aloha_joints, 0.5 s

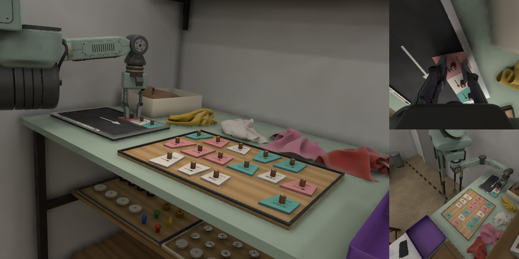R joints -97 93 83 87 88 98 101, 562 457 37, 0 0 -100, 100 -2 0, 31. Torso joints 543. Base. Camera 248 -710 319, 43 86 -26, 90 -42 9
[-1.692, 1.622, 1.441, 1.515, 1.529, 1.705, 1.761, 0.26, 0.543, 0.000, 0.000, 0.000]

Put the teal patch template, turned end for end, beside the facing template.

[-1.685, 1.643, 1.424, 1.517, 1.509, 1.723, 1.748, 0.26, 0.543, 0.000, 0.000, 0.000]
